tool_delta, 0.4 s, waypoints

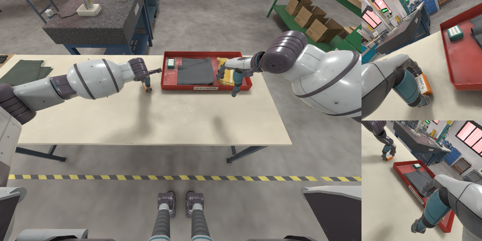R 225 438 429, 0 100 0, -41 0 91, 100, tips 21 -3 153, 30 118 155, 6 118 154. L -225 605 583, 0 100 1, 41 1 -91, 66, tips 21 -15 153, 30 -101 155, 6 -101 155. Base. Head 0 62. Camera 633, 0 88 47, 100 0 0

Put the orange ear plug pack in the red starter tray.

R500500500t500500500i500500500m500500500 L512499455500499510485t500490500i500506500m500504500 B500500500 E499500
